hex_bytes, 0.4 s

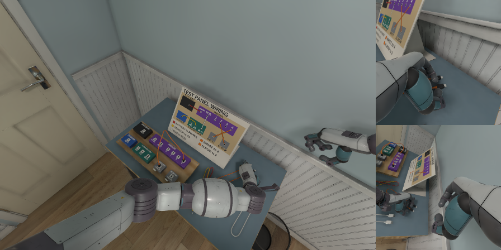R 500 567 304, 0 100 1, -49 -1 87, 10, tips 24 37 133, 26 80 135, 9 54 93. L 379 887 355, 55 79 27, 41 4 -91, 10, tips 24 -37 133, 26 -80 135, 9 -55 93. Base. Camera 910, 3 80 61, 100 -3 0

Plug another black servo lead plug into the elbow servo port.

800800800800800800EAF8008008008008008008008008008197C384880680D7F0EA9800800800800800800800800800800800800
